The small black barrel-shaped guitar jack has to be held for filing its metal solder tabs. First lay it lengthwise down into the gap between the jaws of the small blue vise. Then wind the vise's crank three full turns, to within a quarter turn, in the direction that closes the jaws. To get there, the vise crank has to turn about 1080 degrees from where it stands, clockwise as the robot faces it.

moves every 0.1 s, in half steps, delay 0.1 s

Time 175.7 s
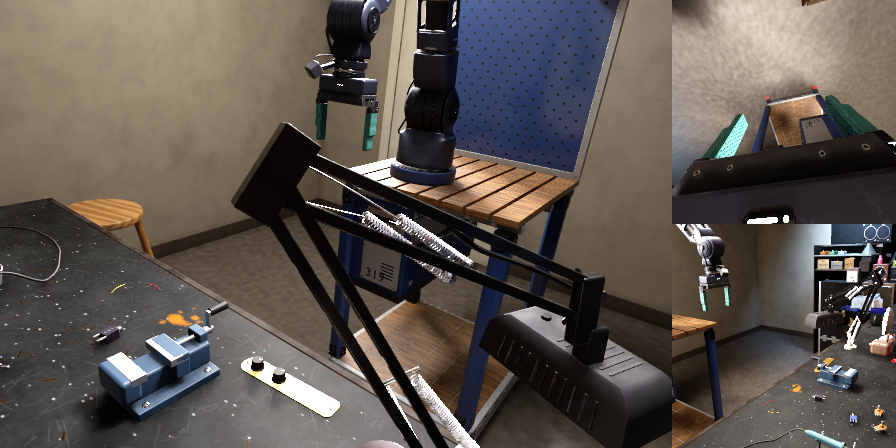C521 R505547487500600500421500562110e552406570

hold
R488504486500508500500
R470512467499518502500
R447522441500528503500
R430528424499532504500
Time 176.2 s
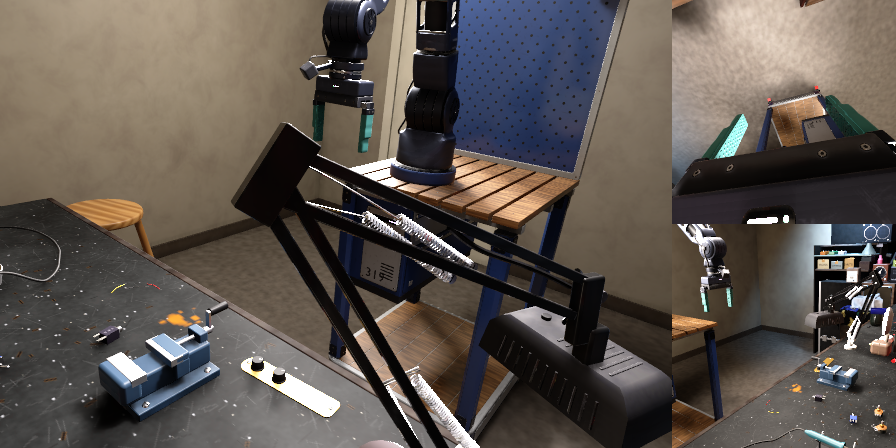C521 R502548484500600500425500566110e551407568

R418532410499534504500
R414534405499534504500
R414536402499534504500
R413536404499534504460
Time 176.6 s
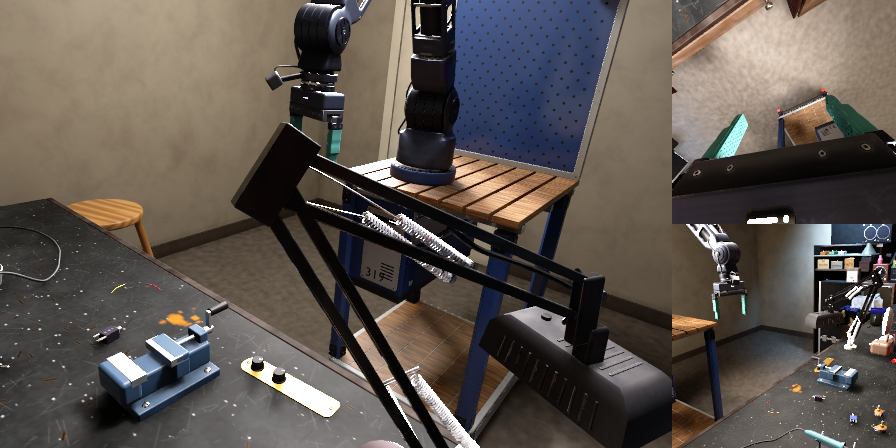C521 R489554469497600500440498580110e543413552

R413536404498534506460
R412536405498534506460
R413536404496534505500
R413536404498534503475
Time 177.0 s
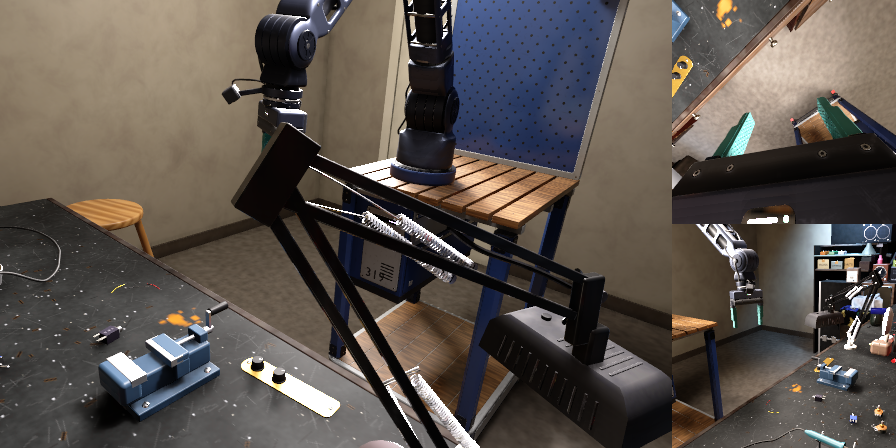C521 R473560453495600501458497591078e534423536

R413536404498534503500
R413536404499534504500
R413534404498534506500
R413534404498534506500
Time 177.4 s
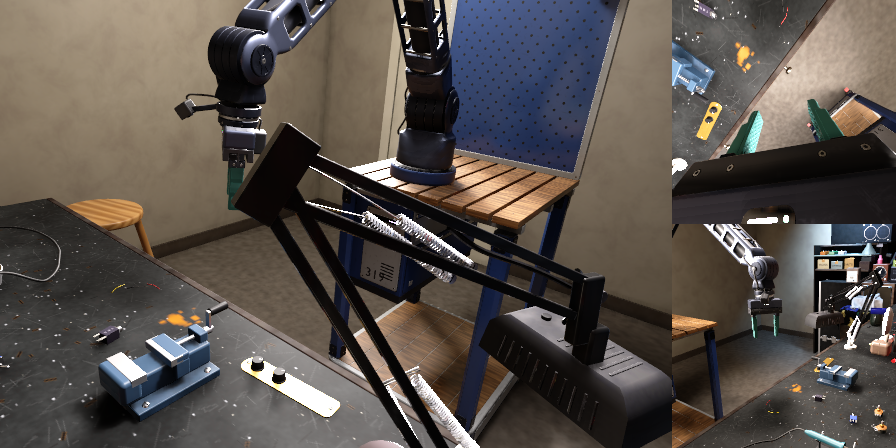C521 R458566436493600501477497597064e527437520

R413536404498534506500
R413538404499534504500
R413544406499534504500
R415548408499534504500
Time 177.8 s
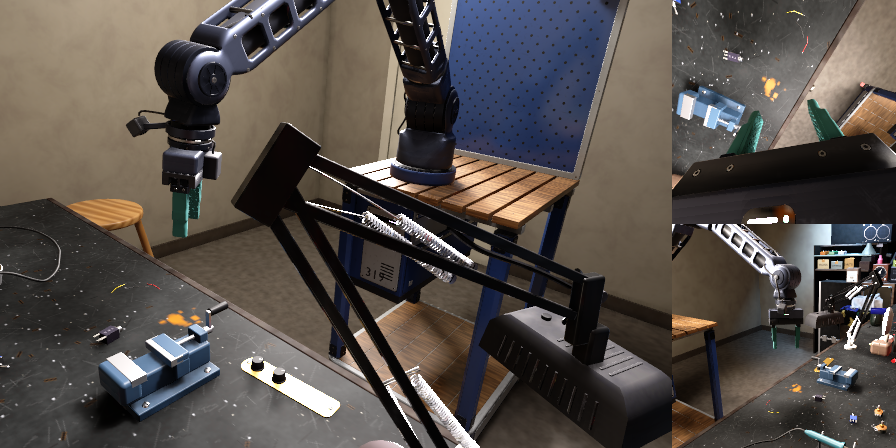C521 R443572419491600503498497600064e520454506

R418558413496534505500
R425568418496534505500
R435576431496534505500
R449580442499534504500
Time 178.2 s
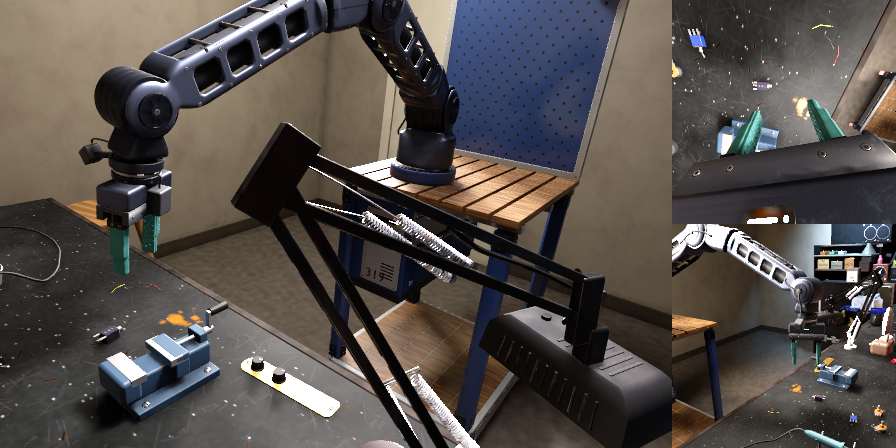C521 R429582405490599504519498598064e511477494

R462574458499534504500
R474564472499534504500
R484544485499526504500
R492524494
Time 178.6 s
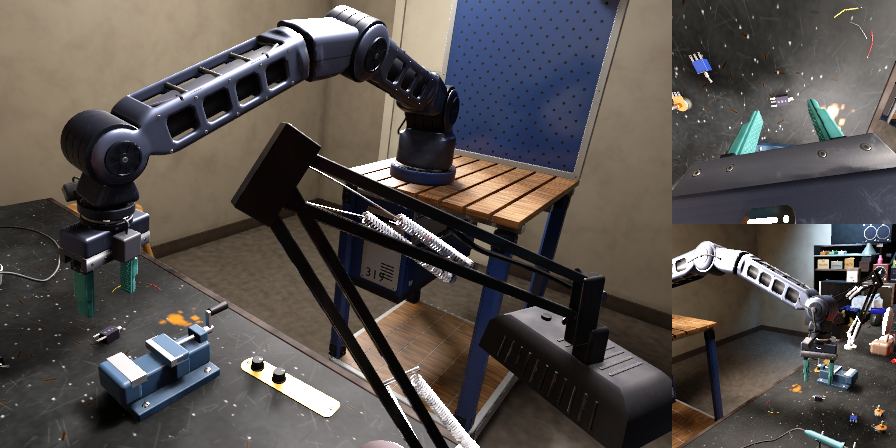C521 R422595397488599506538499592064e506499487

R500508497499504502500
R500500500
hold
hold
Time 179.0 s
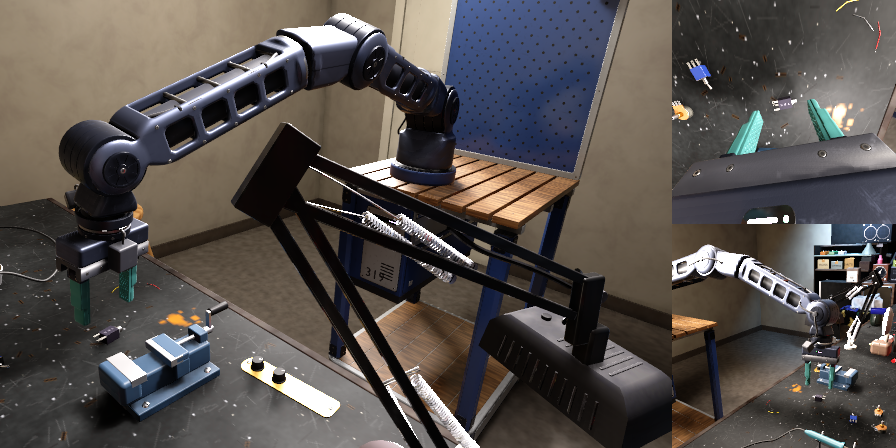C521 R422597397488599506542500591064e505502486

R500508500
R500524500
R500538500
R500544500
R501540498
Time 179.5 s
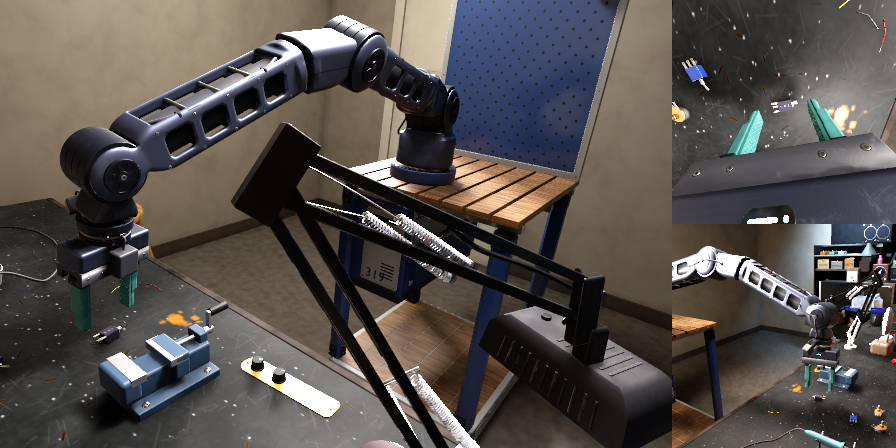C521 R422600397488599506542500591064e505504486

R501536498
R501528498
R500522500
R500514500
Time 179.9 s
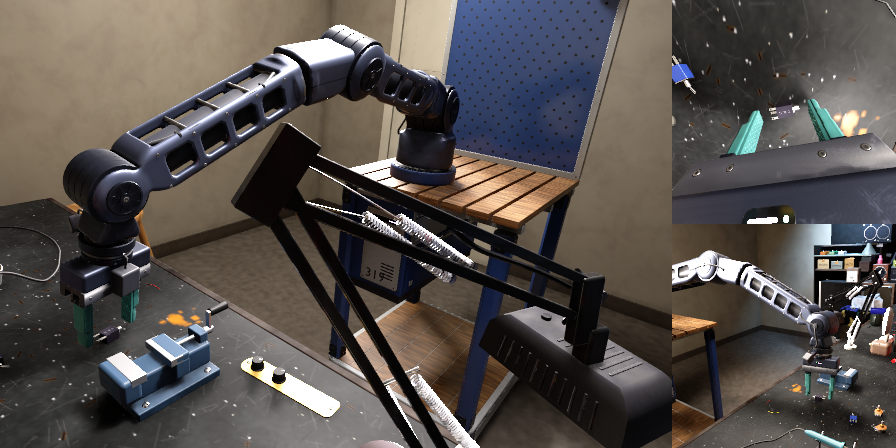C521 R422606397488599506542500591064e504508485

hold
hold
R500500500500500500460
R500500500500500500460
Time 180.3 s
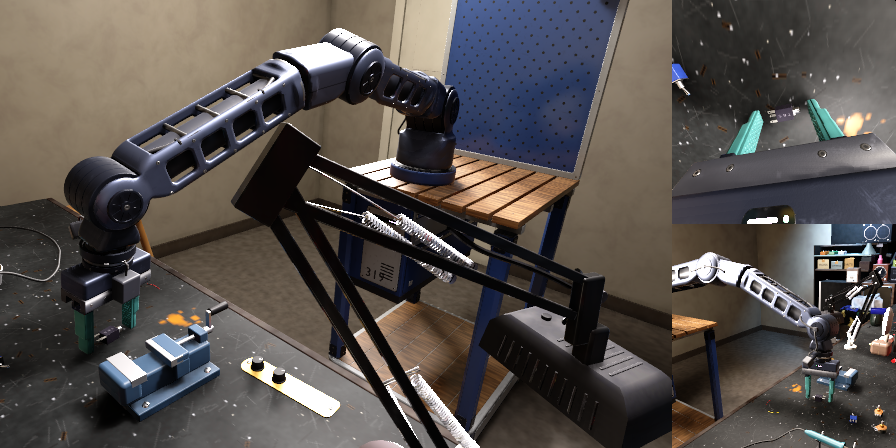C521 R422608397488599506542500591064e504509485

R500500500500500500460
R500498500500500500460
R500498500500500500490
R500498500500500500490
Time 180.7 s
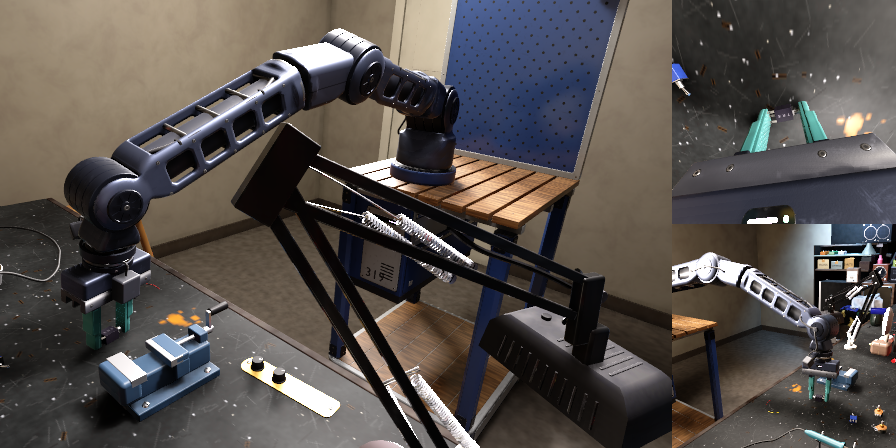C521 R422608397488599506542500591040e504509485

R500500500500500500490
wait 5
R500488500
R500478500500498500500
R500464500500486500500
R501458498500472500500
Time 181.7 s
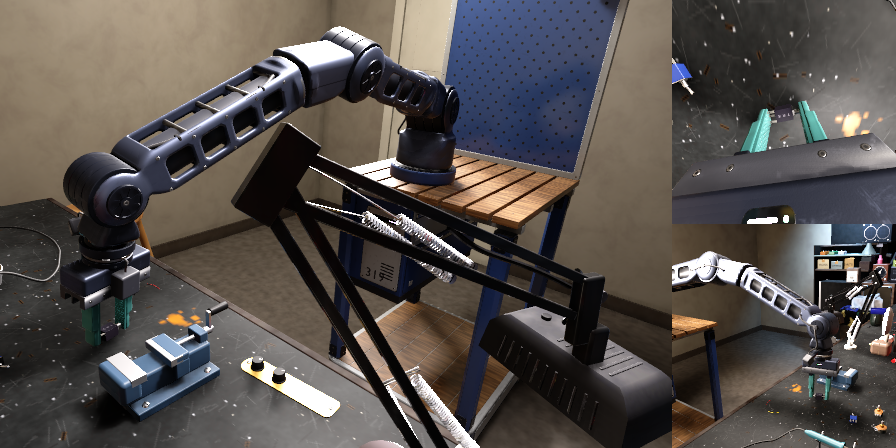C521 R422606397488599506541500591040e504508485

R502450497500460500500
R505442494500456500500
R513438487500456500500
R520438478500456500500
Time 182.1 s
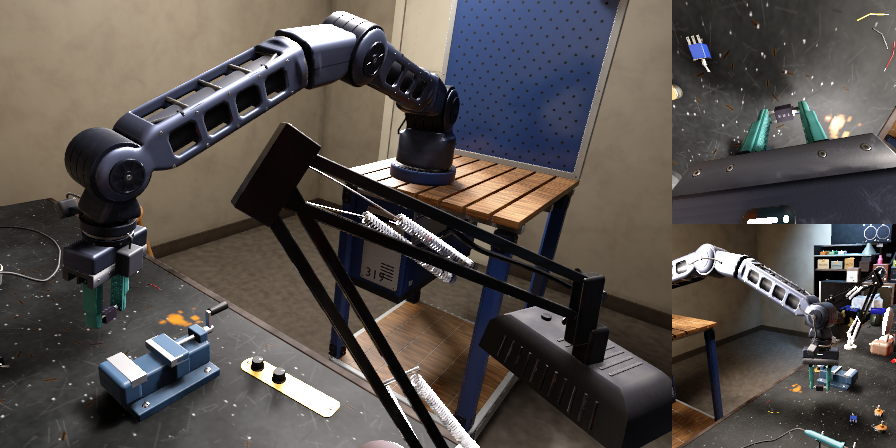C521 R423598396486599503519500598040e505501487

R529444469500456500500
R537454463500456500500
R545466456500456500500
R548478451500456500500
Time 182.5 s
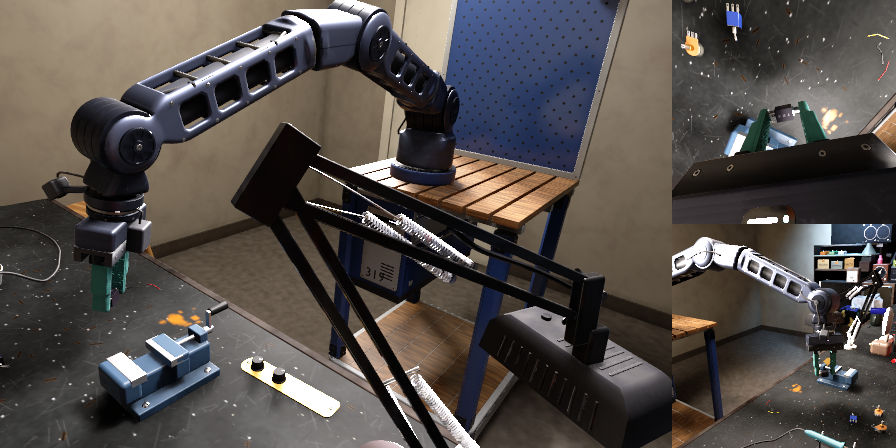C521 R428588391486599499493500600040e507495488

R552486447500456500500
R552492447500454500500
R552496447498456499500
R548500451498456499500
